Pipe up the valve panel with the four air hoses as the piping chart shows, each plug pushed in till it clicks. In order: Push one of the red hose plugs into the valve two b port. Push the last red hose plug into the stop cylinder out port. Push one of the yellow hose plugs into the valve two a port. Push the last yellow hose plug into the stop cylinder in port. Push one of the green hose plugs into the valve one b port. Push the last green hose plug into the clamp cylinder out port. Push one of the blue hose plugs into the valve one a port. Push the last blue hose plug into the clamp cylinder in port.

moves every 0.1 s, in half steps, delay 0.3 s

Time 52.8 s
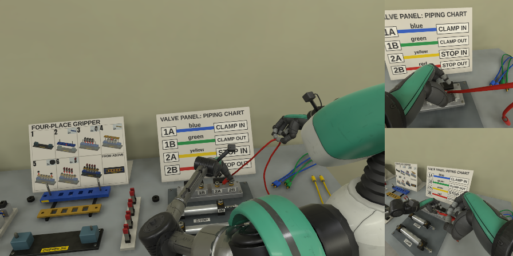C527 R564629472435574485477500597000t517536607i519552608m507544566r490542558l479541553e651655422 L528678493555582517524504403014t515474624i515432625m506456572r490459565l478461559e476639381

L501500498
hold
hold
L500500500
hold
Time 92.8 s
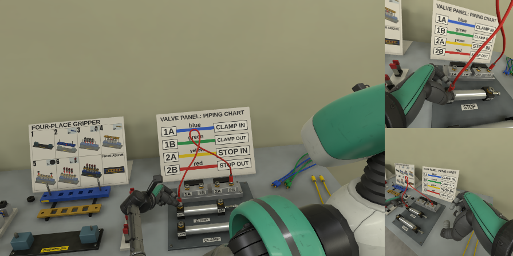C527 R594622463435574485477500597019t517523606i517570608m507544574r490540566l479539559e664657412 L478684466572568518524500403006t516469624i516440626m506455563r490457556l478458550e470654352

Lt500502500m500501505r500501505l500502504
Lm500502505r500500503l500501506
L495500496m500501504r500500502
L489500494497502501500l501500504
L478484490497500501500r500500502
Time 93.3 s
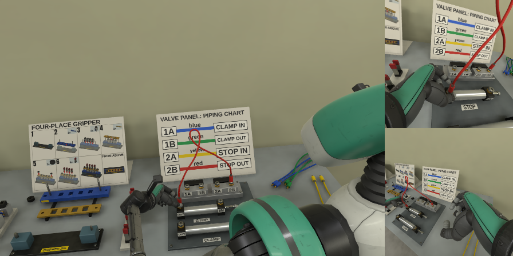C527 R594622463435574485477500597019t517523606i517570608m507544574r490540566l479539559e664657412 L478684466572567518524500403014t515474624i515432626m507457569r490459562l478460555e470654352

L469462492m500499502r500500502
L469442485499494502500r500500502
L475430475499490504500
L486422459499486504500m500499501r500501501
L497418448498484506500
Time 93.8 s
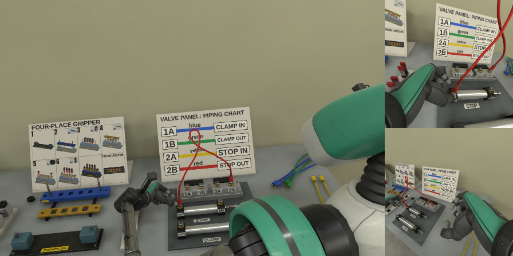C527 R594622463435574485477500597019t517523606i517570608m507544574r490540566l479539559e664657412 L473679464571568518525499403014t515474625i515432626m507457573r490459565l479461559e468652351

L507416441496482505500
L514414439496482505500
L515412437498482506500
L513412437498482506500
L516412436496484505500
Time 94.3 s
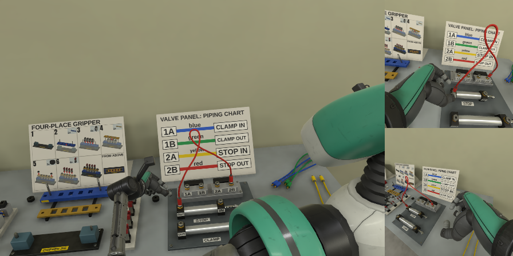C527 R594622463435574485477500597019t517523606i517570608m507544574r490540566l479539559e664657412 L471658452564572526539499408015t515474625i515432626m507456574r490460566l479461559e460643336

L516414436496488505500
L514420435497490503500
L511424432497492501500
L512434432
L513444437500498500500
